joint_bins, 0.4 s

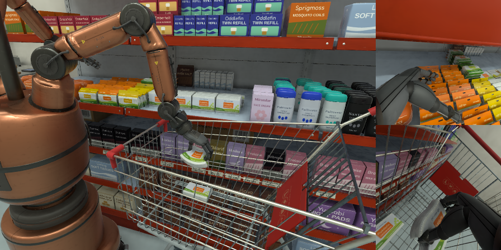R joints 70 42 -10 108 5 -28 18, 154 -662 799, 17 -2 -98, -9 -100 0, 65, tips 13 -4 104, 17 73 106, 3 74 105, -10 70 102. L joints -10 25 -16 124 -79 -32 107, 480 58 1059, -4 -82 -57, -98 -8 17, 81, tips 13 10 103, 18 -89 104, 3 -89 105, -11 -90 102. Torso joints 155. Camera -588 -862 1243, 87 29 -39, 32 -95 0

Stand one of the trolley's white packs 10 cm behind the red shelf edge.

174 89 184 138 74 142 175 198 128 128 128 128 128 128 128 128 128 128 128 128 128 128 128 128 128 128 128 255 128 128 128 128 128 128 128 128 128 128 128 128 128
